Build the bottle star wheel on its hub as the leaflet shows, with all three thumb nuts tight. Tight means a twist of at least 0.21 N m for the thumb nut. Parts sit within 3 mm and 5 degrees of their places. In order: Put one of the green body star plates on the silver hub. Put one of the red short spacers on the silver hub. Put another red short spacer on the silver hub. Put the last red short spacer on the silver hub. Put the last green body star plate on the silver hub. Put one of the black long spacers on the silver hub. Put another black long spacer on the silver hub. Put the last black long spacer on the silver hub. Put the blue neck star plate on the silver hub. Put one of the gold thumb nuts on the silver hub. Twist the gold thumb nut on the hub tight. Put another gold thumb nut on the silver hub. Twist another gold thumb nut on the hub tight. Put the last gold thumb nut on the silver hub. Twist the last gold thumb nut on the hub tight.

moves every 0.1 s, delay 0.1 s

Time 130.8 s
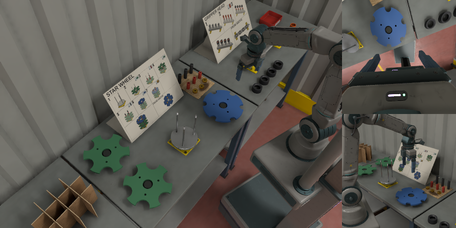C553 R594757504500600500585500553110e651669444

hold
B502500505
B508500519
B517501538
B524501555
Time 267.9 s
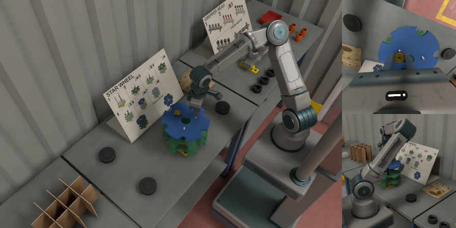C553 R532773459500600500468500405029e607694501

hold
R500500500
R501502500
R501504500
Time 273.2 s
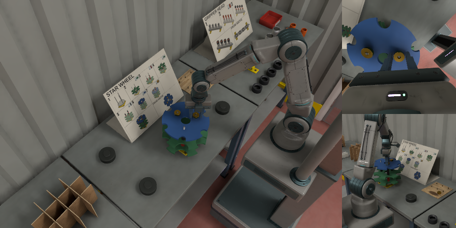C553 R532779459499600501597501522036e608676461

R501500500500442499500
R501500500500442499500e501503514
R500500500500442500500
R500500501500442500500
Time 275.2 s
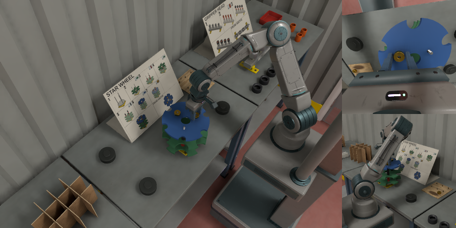C553 R532778459500600500433500425036e606691496

R500500500500504500464
R501500500500524500500e502494492
R501500500500545500500
R501500500500556500500
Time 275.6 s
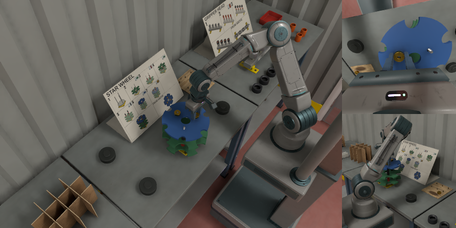C553 R532779459500600499419500441029e607688492

R501500500500558500500
R501500500500558500500
R500500500500558500500
R500500500500558499500
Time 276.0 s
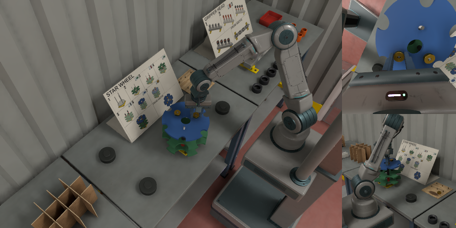C553 R532779459499600499402500520029e608682481

R500500500500559499500e500492480
R500500500500559500500
R500500500500558500500
R500500500500558500500
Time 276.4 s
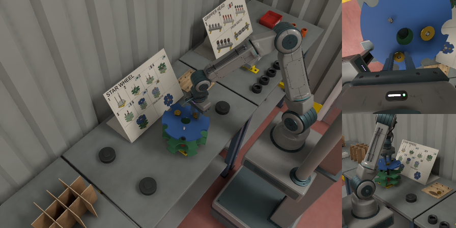C553 R532779459499600499450500586029e609678472

R500500500500558500500
R500500500500558500500
R500500500500558500500
R500500500500558500500
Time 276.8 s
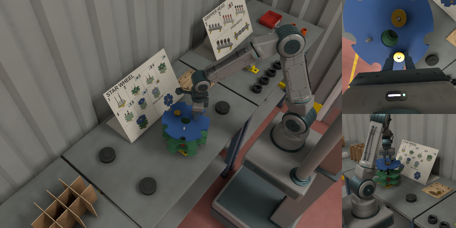C553 R532779459499600500530500595029e609676465

R500500500500558500500e499498492
R500500500500559500500
R500500500499559500500
R500500500500558500500
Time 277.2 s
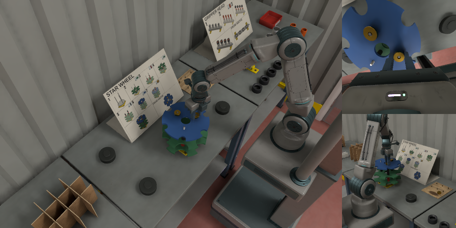C553 R532779459500600500591500541029e608676461

R500500500500558500500
R500500500500558500500
R500500500500558500500
R500500500500558500500
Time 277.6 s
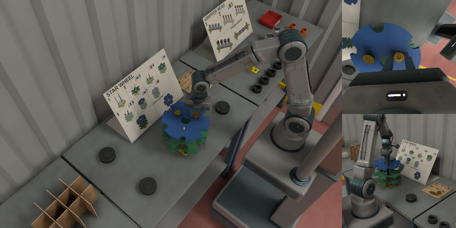C553 R532779459500600500592500461029e608675457

R500500500500558500500
R500500500500559500500
R500500500500555500500
R500500500500535500500
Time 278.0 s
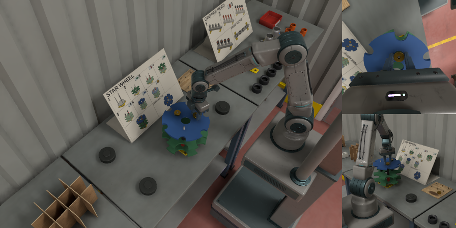C553 R532779459500600500532500405029e607675454

hold
R500500500500502500500
hold
hold
R500500500500477500510
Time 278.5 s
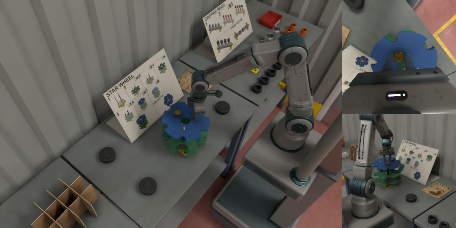C553 R532779459501600500512500401029e607675453

R500500500500454500508e502501510
R500500501500443500500
R501500501500442500500
R500500500500441500500
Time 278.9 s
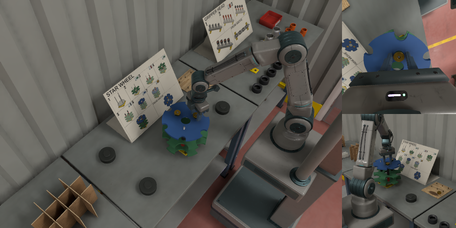C553 R532779459500600500568500426037e608675457

R500500499500441500500
R500500501500442500500
R501499500500442500500
R500499500500442500500
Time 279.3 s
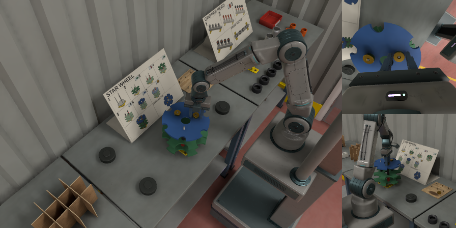C553 R532779459500600500600500501037e608676460

R500500500500442500500
R500501500500442500500e500502514
R500500500500442499500
R500500500500442499500
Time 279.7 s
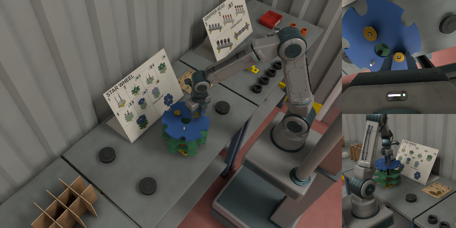C553 R532779459499600500566500575037e608676465

R500500500500442500500
R501500500500442500500
R501500500500441500500
R500500500500441500500e500506519
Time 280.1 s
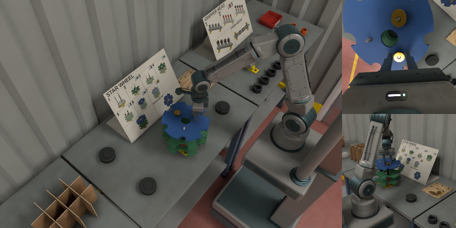C553 R532779459500600500489500599037e609678470

R500500500500442500500
R500500501500442500500
R500500500500442500500
R500500500500442500500
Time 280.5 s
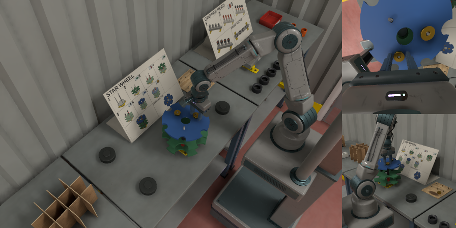C553 R532779459500600500418500558037e608681478

R500500500500442500500e498513526
R500500500500442500500
R500500500500442500500
R500500500500442500500
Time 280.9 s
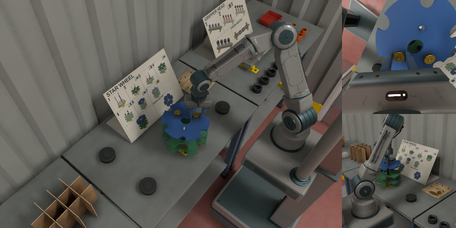C553 R532779459500600499402500478037e607686489

R500500500500446500500
R500501500500465500500
hold
R501500499500498500500
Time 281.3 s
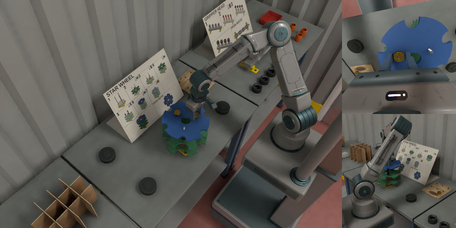C553 R532779459500600500433500426037e606691495

hold
R500500500500504500463
R500500500500524500500
R500500500500545500500
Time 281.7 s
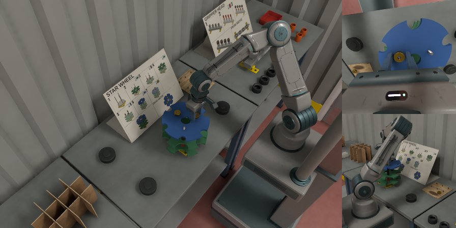C553 R532779459500600500430500429028e607689494

R500500500500556500500e503485477
R500500500500558500500
R500500500500558500500
R500500500500558500500
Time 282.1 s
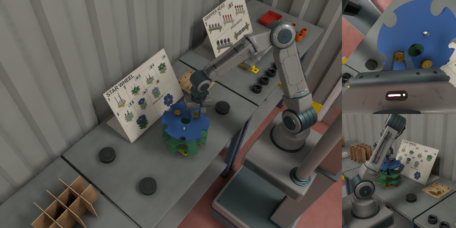C553 R532779459500600499400500500027e608683483

R500500500500558500500
R501500501500558500500
R501500500500558499500
R501500500500558499500e500494484
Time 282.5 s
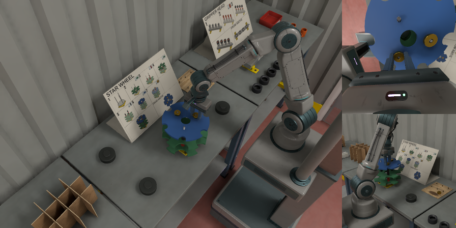C553 R532779459499600499432500574027e609679474

R501500500500558500500
R501499500500559500500
R501499500500559499500
R501499500500558500500
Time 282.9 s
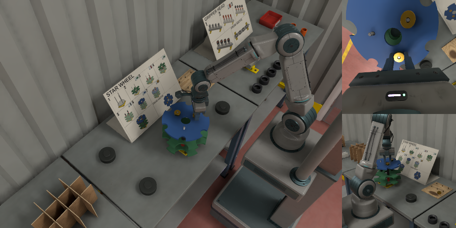C553 R532779459499600500510500600027e608677467

R501499500500558500500
R501499500500558500500
R501499500500558500500
R500499500500558500500
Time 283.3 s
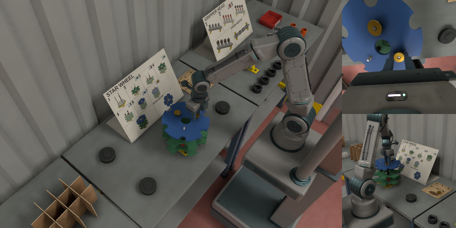C553 R532779459500600500580500560027e608676461

R500499500500558500500
R500499500500558500500e499499494
R500499500500558500500
R500499500500558500500
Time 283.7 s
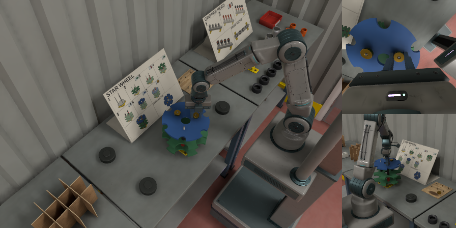C553 R532779459500600500598500481027e608675458

R500499500500558500500
R500499500500559500500
R500499500500559500500
R500499500500554500500
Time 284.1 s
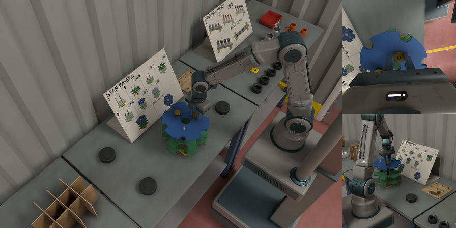C553 R532780459501600500551500414027e607675454

R500499500500535500500
hold
hold
hold
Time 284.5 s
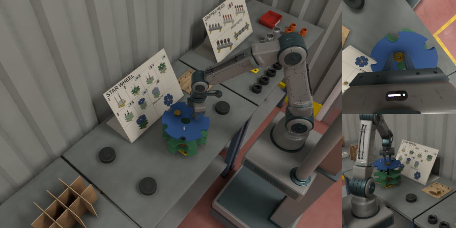C553 R532780459501600500512500401027e607675453

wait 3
R500498500
hold
hold
R500498500500477500510
R500498500500454500500
R500499500500443500500
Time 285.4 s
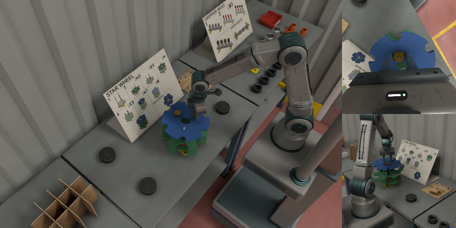C553 R532779459500600500542500409037e607675454

R500501500500442500500e502501511
R501501500500442500500
R501500501500442500500
R500500500500441500500
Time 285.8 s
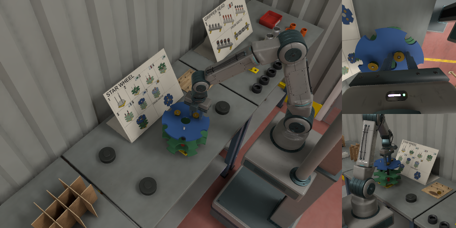C553 R532779459500600500595500470037e608675458

R500500500500441500500
R500500500500442500500
R500500500500442500500
R500500500500442499500
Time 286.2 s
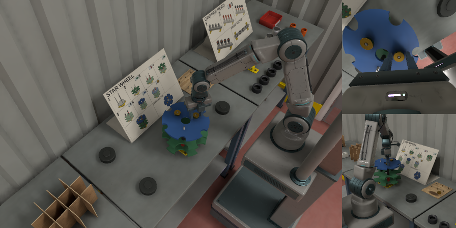C553 R532779459499600500586501551037e608676462

R500500500500442499500e500503514
R501500500500442500500
R501500500500442500500
R500500500500442500500
